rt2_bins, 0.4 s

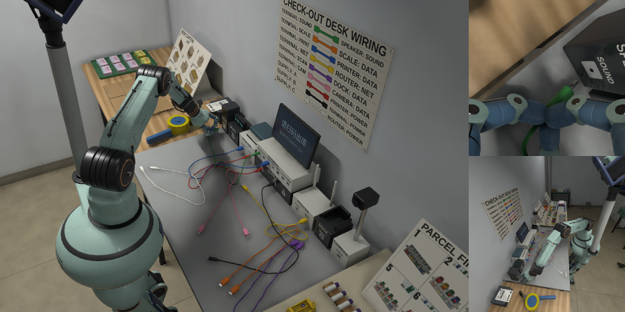R 538 469 28, 54 -3 -84, 38 -88 28, 1, tips 0 -8 133, 6 4 130, -7 7 134. Base. Camera -78 -919 1112, 36 68 -63, 88 -47 0

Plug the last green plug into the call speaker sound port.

0 130 128 128 129 127 128 255 128 128 128 128 128 128 128 128 128 128 128 128
